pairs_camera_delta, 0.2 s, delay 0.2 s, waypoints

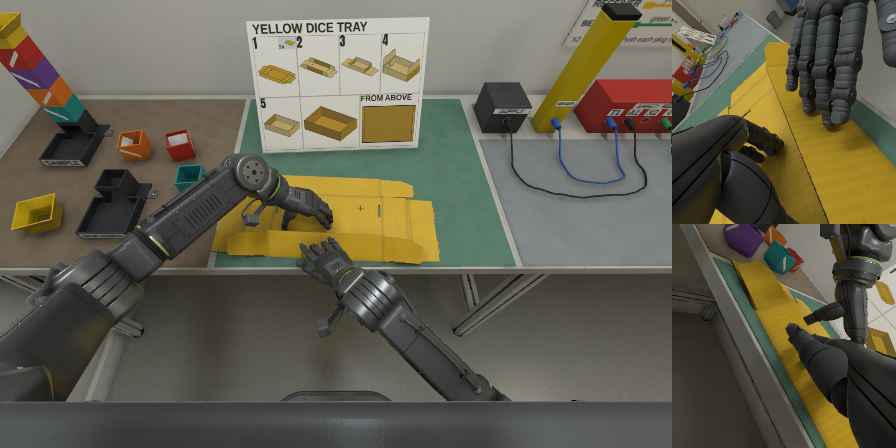R -21 114 653, -7 42 91, -52 -79 32, 18, tips 47 87 63, 22 121 81, 3 114 98, -21 108 94, -34 103 72. L -67 4 723, 1 53 85, -100 6 -2, 81, tips 13 11 103, 18 -89 104, 5 -89 105, -11 -90 102, -24 -88 86. Base. Head 0 57. Camera 1424, 0 -54 -84

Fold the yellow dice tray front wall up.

R: position x=+0 y=+31 z=-8 rotation rx=+3.2 ry=-2.7 rz=+0.9 grip=+6 thumb thumb_x=+0 thumb_y=+0 thumb_z=+0 index index_x=+0 index_y=+1 index_z=-1 middle middle_x=+1 middle_y=+12 middle_z=-10 ring ring_x=+0 ring_y=+2 ring_z=-1 little little_x=+0 little_y=+0 little_z=+0 | L: position x=+0 y=+5 z=+4 rotation rx=-0.8 ry=-1.4 rz=+1.3 thumb thumb_x=+0 thumb_y=+0 thumb_z=+1 middle middle_x=+0 middle_y=-1 middle_z=+1 ring ring_x=+0 ring_y=+0 ring_z=+0 | base forward=+0 left=+0 turn_left=+0.0 | head pan=+0.9 tilt=-0.4
